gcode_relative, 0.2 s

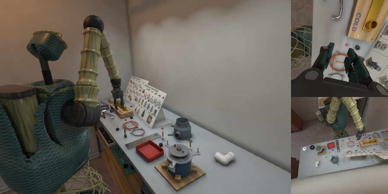R 567 -42 144, 0 -1 -100, 82 -57 0, 42. Base. Camera -473 -921 667, 82 48 -32, 49 -87 -7

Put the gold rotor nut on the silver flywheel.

G91 G1 X3.4 Y54.9 Z-5.3 A0.0 B-0.1 C13.2 S41.8
